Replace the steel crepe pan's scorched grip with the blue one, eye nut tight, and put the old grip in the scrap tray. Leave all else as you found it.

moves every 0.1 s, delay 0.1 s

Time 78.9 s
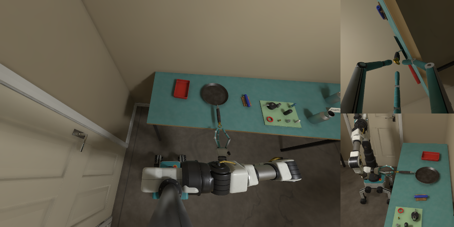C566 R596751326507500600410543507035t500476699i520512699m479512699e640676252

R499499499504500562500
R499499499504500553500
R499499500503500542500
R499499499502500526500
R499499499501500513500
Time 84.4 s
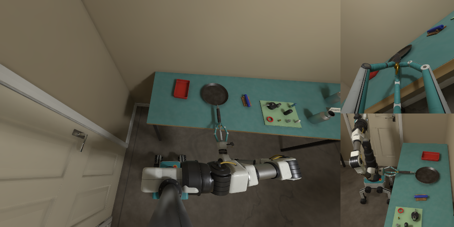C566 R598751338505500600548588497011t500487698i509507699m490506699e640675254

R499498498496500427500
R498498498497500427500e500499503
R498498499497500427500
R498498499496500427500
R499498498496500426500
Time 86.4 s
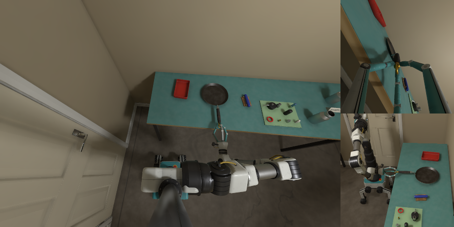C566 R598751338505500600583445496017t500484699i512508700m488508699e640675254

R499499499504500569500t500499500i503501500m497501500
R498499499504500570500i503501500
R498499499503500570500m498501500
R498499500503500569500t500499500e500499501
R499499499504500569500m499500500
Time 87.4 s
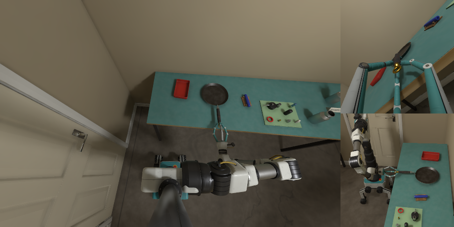C566 R598751338505500600511599500025t500481699i516509700m484509699e640675254

R499499499503500570500e500498502
R499499499503500569500
R499499499504500569500
R499499499504500569500
R499499499504500570500
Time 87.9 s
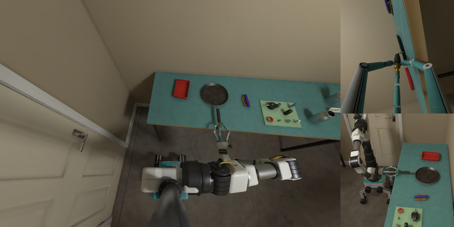C566 R598751338505500600420560504025t500481699i516509700m484509699e640675254

R499498499504500569500
R499498499503500569500
R500498499503500569500
R500499499504500570500
R499499499504500570500e500500502
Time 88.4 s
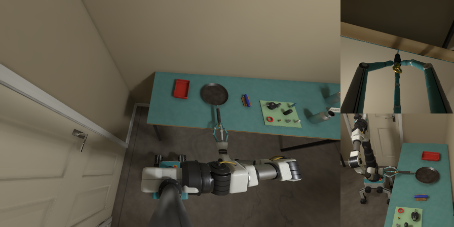C566 R598750338505500600404472505024t500481699i516509699m484509699e640675253

R498499500504500569500
R498498500504500569500
R498499500504500569500
R499499499503500566500
R499499499502500546500
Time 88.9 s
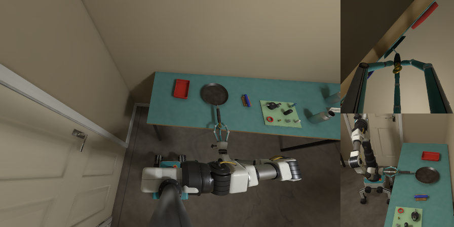C566 R598750338506500600485401501024t500481699i516509699m484509699e640675253

R499498499501500524500
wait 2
R499499499
Rt500502500i498499500m502499500
Rt500504500i496498500m504498500
R499499499500500499500
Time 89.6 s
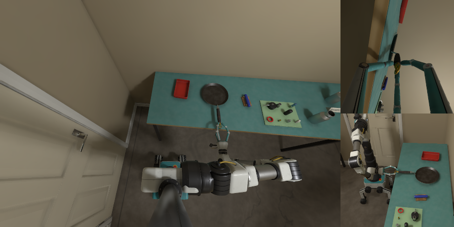C566 R598750338506500600526404499024t500481699i516509699m484509699e640675253

R499499499500500498500t500504500i496498500m504498500
R498499499500500496500t500504500i496498500m504498500
R498499499500500490500t500504500i499500500m504498500
R499499499499500482500t500502500i496498499m503498499
R499498500498500463500t500507497i489493495m511494495
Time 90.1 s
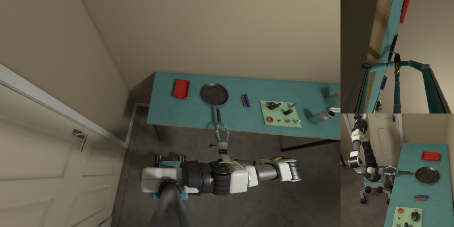C566 R598750338506500600522402499015t500487700i512508700m488507700e640675253

R499498500497500445500t500510496i484489493m516492493e500498503
R498498500497500432500
R498498499496500428500i487489494m516496494
R499499499496500427500
R499498499496500426500m517498495
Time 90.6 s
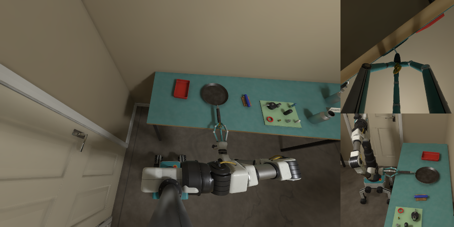C566 R598750338506500600448415503012t500488699i510508699m488504699e640675254

R499499499496500426500
R499499499496500426500
R499499499496500426500i488488494e500499502
R499499499496500426500
R499499499496500426500
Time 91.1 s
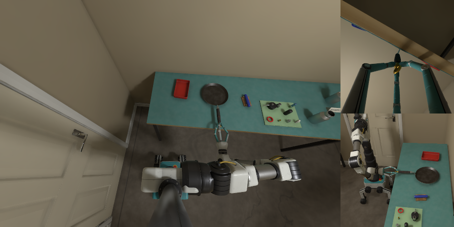C566 R598750338505500600400507505012t500488699i510507699m489505699e640675253

R499499499496500426500m517498494
R500499499496500426500
R500499499496500426500t500511496i485487493m519497493
R500499499497500425500t500513495i483486492m521495492e500499503
R500499499497500425500t500514495i480486491m522494492
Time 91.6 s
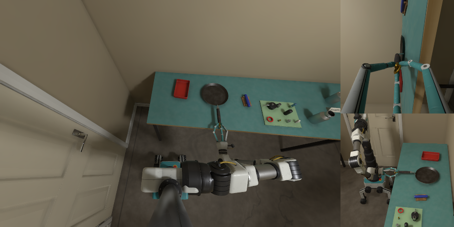C566 R598750338505500600461592502012t500488699i511506699m490505699e640674253

R499499499497500426500
R499499499496500426500t500511496i483488492m519496493
R499499499496500426500t500508497i486489494m516498495
R500499499496500426500
R500498499497500426500
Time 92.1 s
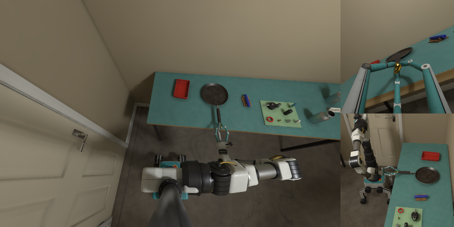C566 R598751338505500600565576496012t500488698i512506699m490506699e640675254

R499498499497500426500m515497494e500499503
R499498499497500426500
R499498499496500426500i485490493m516496494
R499498499496500426500
R499497499496500430500
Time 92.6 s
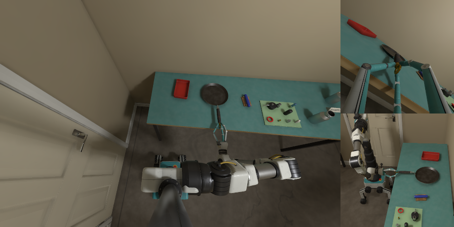C566 R598751338505500600597477495012t500488698i512506699m490506699e640675254

R499498499498500450500
R499498499499500473500
hold
hold
hold
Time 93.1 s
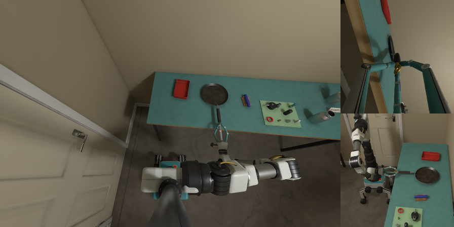C566 R598751338506500600563422497012t500488698i511506699m490506699e639675254

R498498499500500501500t500507498i488492496m513498496
R498498499500500503500t500503499i496497498m505499498
R498498499500500506500t500499500i501500500m499500500
R498498499501500512500t500499500i501501500m499501500
R498498499502500529500t500498500i501501500m499501500
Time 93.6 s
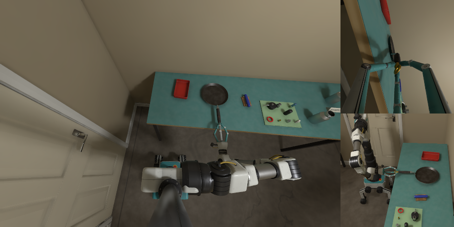C566 R598751338506500600564423497013t500487698i512506699m489506699e639675254

R499498499503500548500t500498500i502501500m499502500e500499502
R499498499503500562500t500498500i502501500m498501500
R500498499504499568500i502501500
R499499499504499569500i502501500m498501500
R499499498504500570500
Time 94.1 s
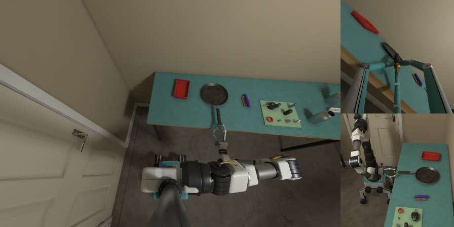C566 R598750338505500600596471495020t500484699i515508699m486508699e640674254

R499499499503500569500t500499500i501501500m498501500
R499499499503500569500t500498500
R499499499503500569500e500499501
R499499499504500570500t500499501
R499498500504500570500
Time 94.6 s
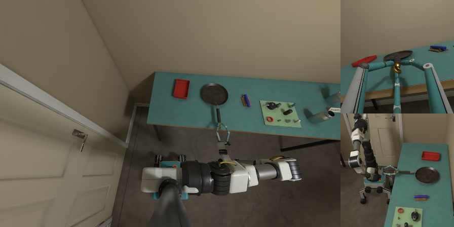C566 R598751338505500600574568496024t500482699i516509699m484509699e640674253

R499499500504500569500
R499499499503500569500
R499499499503500569500
R499499499503500570500
R499498499503500569500e500498503
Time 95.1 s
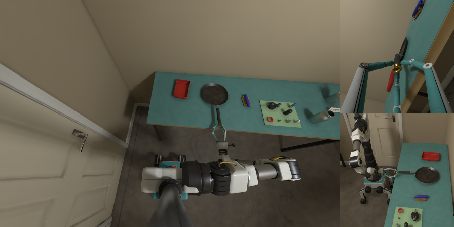C566 R598751338505500600470595502024t500481700i516509699m484509699e640675253

R499499499503500569500
R499498499504500569500
R499499499504500570500
R499499499504500570500
R499498499503500569500
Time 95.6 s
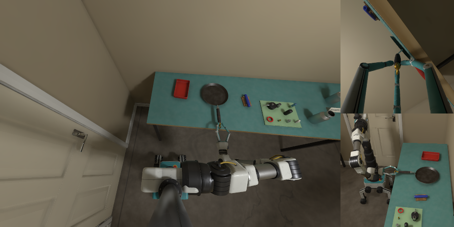C566 R598750338505500600403522505024t500481700i516509699m484509699e640674254

R499498499503500569500
R499498499503500569500
R499499500504500569500
R499499500504500569500
R499499500504499570500e500499502
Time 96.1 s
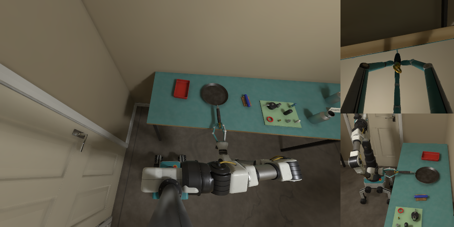C566 R598750338505500600424435504024t500481700i516509699m484509699e640674253

R499499499504499570500
R498498499503500566500
R498499499502500546500
R499498499501500524500
hold
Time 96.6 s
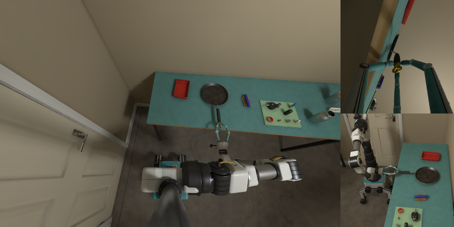C566 R598750338505500600515401499024t500481700i516509699m484509699e640675253

hold
hold
R499499499t500502500i499499500m501500500
R499499499500500499500t500506500i496498500m504498500
R499499499500500497500
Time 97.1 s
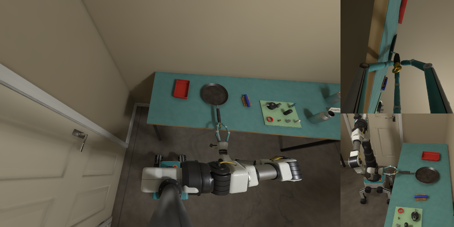C566 R598750338505500600527404499024t500482700i516509699m484509699e640674253

R498499499500500495500t500506500i496498500m504498500
R499499499500500490500t500500499i496498500m504498500
R499499499499500482500i496497500
R499499499498500464500t500505499i497498499m503498499
R499499499497500446500t500513497i490494496m510495496
